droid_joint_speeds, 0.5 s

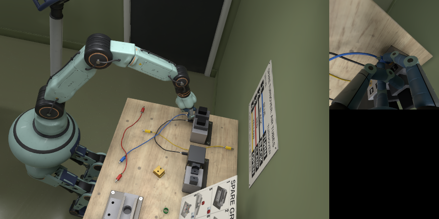R joints -11 21 87 -7 44 14, 584 99 53, 32 1 -95, 95 1 32, 17, tips 0 28 100, 11 0 143, -10 -2 142. Torso joints 177. Camera 453 -812 1137, 1 65 -76, 99 10 10

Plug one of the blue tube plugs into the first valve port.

[0.00, 0.00, 0.00, 0.00, 0.00, 0.00, 0.80, 0.000, -0.001, -0.003, 0.058, 0.011, 0.017, -0.056, 0.010, 0.017, 0.000]
